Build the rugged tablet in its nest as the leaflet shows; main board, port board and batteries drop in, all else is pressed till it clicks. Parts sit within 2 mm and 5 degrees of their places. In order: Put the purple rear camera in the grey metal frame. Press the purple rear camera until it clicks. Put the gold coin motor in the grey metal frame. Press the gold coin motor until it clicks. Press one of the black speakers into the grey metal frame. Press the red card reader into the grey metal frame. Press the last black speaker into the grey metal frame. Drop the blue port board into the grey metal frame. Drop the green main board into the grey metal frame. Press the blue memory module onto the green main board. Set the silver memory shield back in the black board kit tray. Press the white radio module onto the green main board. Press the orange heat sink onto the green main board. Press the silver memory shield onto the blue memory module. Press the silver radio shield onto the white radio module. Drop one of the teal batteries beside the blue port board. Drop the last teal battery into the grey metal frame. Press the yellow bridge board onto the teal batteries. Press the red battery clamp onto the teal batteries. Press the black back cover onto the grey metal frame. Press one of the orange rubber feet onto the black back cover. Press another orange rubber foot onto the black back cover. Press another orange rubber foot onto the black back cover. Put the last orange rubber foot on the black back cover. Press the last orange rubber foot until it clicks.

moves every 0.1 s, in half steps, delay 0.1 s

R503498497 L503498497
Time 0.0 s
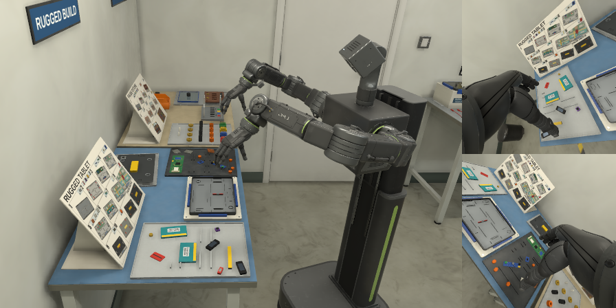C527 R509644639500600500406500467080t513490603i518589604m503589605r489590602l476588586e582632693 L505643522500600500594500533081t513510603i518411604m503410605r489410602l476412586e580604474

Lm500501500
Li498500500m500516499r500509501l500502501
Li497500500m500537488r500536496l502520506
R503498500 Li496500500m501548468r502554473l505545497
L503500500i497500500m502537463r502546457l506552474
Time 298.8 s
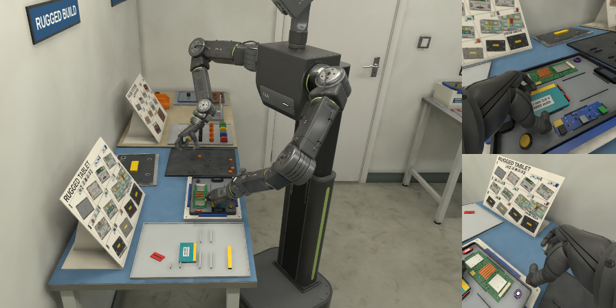C527 R461677602510589456403499475026t514513591i513566592m506537563r492534555l482533550e472590684 L495713565499585553600499503032t513490592i514429592m506462552r492464547l482465543e552630493

L503490500t500502500i500497503
L503484500t500500498i500503498m500501510r500502508l501502507
L504470499t500495499i500509498m500501509
L506454495t500488498i501515496m500501505r500501504l500501504e486462480
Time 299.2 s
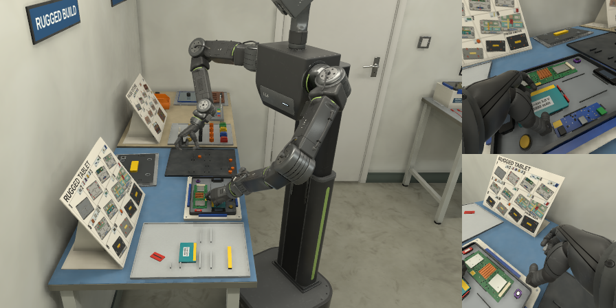C527 R461677602510589456403498475026t514513591i513566592m506537563r492534555l482533550e472590684 L495711565499585553600499503032t513491592i514429593m506463557r492466551l482466546e551629492

L509434482499498498500t499500500i499500500m500500503r500500503l500500503
L515418469497496500500t500503499i499497499
L525410442497492500500t500507500i499493500l500500501
L538408418494488500500
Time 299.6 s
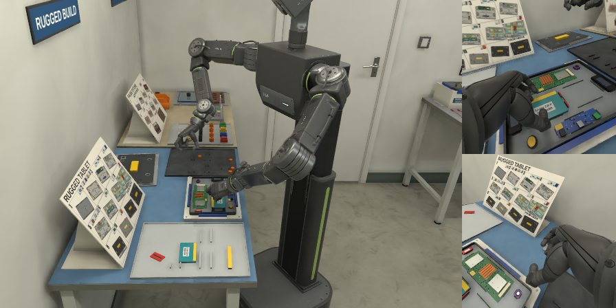C527 R461677602510589456403499475026t514513591i513566592m506537563r492534555l482533550e472590684 L496702562499586552600499505027t513488591i513433592m506464562r492466555l482467550e551620486

L547414398494486500500i500499500e567412425
L552420388492484499500l500501500e578412431
L554424384492484499500e601418436
L553426382492482499500e625430444
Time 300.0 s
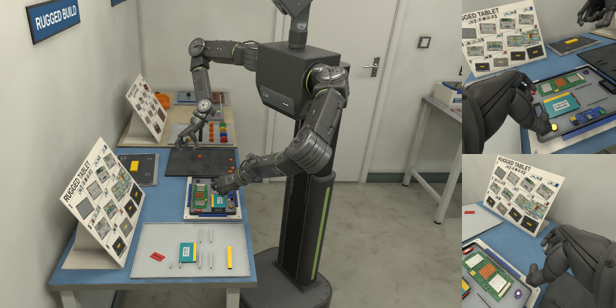C527 R461677602510589456403499474026t514513591i513566592m506537563r492534555l482533550e472590684 L503689547495587548599499512030t513490591i513431591m506464562r492466556l482467550e563607475

L554426381493482498500e637434455
L553428380493482498500e643438468
L553428380493482498500e649442481
L554430381492482499500e651450496
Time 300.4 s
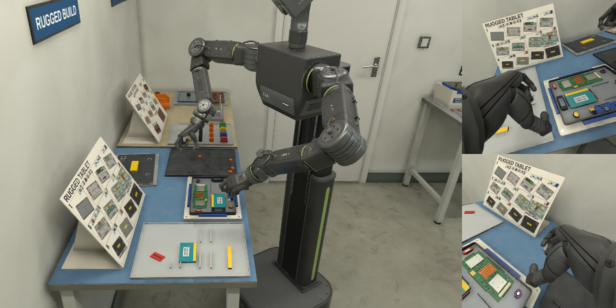C527 R461677602510589456403499475026t514513591i513566592m506537563r492534555l482533550e472590684 L510678529491589544598499522030t513490591i513431591m506464562r492466556l482468550e584597469

L554428381492482499500e654454509
L555428383492482499500e646458521
L553426382493482498500e639464532
L551428384493482498500e630474539
